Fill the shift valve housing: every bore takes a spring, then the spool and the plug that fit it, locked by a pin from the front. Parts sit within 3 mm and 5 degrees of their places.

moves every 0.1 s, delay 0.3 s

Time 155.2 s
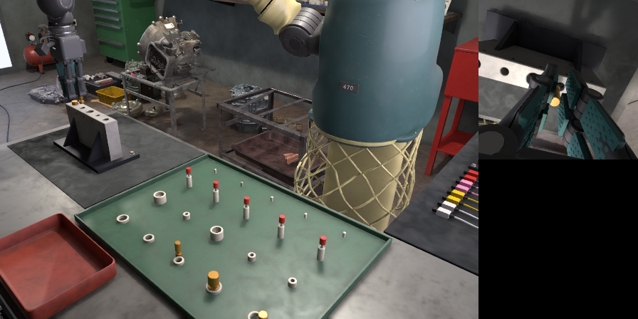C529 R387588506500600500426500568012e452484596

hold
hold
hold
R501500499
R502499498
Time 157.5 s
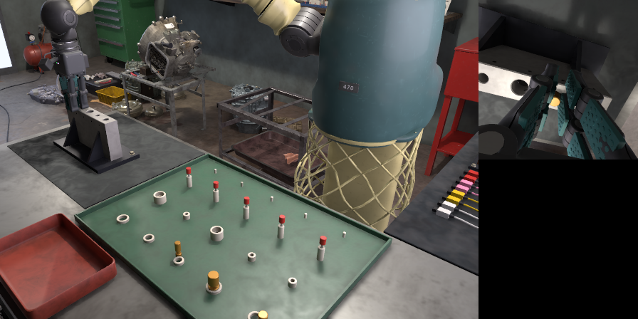C529 R387598507499600500426499568012e450487596

R501499500
hold
R501496498
R502491498
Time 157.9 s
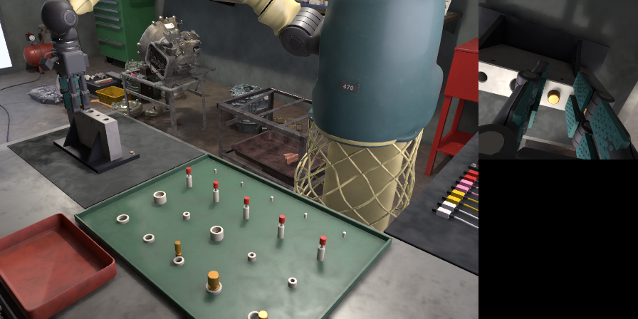C529 R387598508499600500427499568030e450487596

R504487495
R508487489
R513491481
R519496473
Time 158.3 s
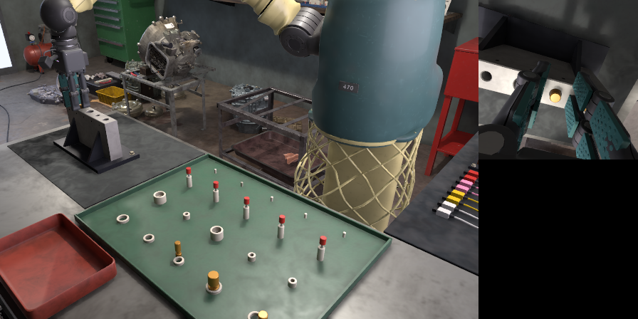C529 R387596507499600500427499568030e450486596

R524498465e504494475
R529499460e505495471
R532499457e507494467
R532498455e508494465
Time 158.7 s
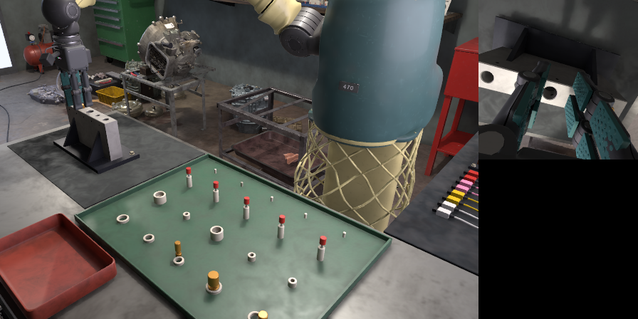C529 R393592498499600501426499568030e452483590

R531498456e508495466
R532501457
R532502457
R531502454
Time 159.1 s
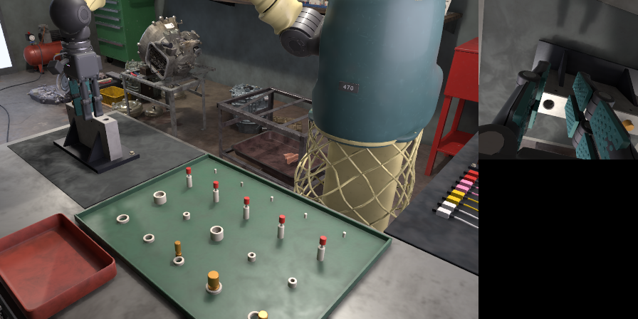C529 R407592479499600501426499568030e455480576

R530503454e508503463
R530505454
R529508456499500499500
R530511456
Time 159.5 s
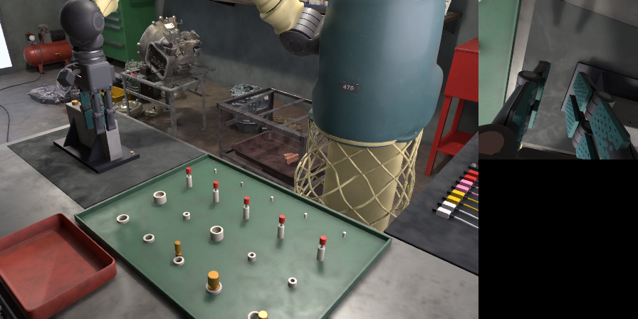C529 R420593459499600501426499568030e461478559

R530512456
R530513457e511512463
R530513459e511513465
R529513460e513512465
